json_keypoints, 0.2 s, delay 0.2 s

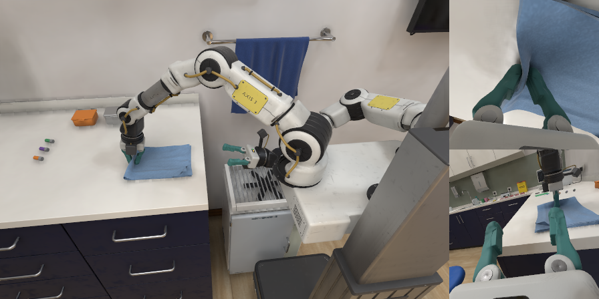R 220 341 975, -10 96 27, 99 10 1, 60. L 290 661 919, 0 16 -99, 0 -99 -16, 2. Camera -406 436 1523, 76 -10 -64, -12 -99 1
{"right": {"points": [231.8, 225.8, 941.6, 180.2, 336.6, 974.2, 259.6, 344.6, 974.8]}, "left": {"points": [290.4, 641.8, 1037.0, 290.3, 650.5, 916.8, 290.2, 672.5, 920.4]}}

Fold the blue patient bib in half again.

{"right": {"points": [231.6, 225.5, 941.8, 180.1, 336.3, 974.4, 259.5, 344.3, 975.0]}, "left": {"points": [290.2, 642.7, 1038.1, 290.4, 651.7, 917.8, 290.3, 675.8, 922.1]}}
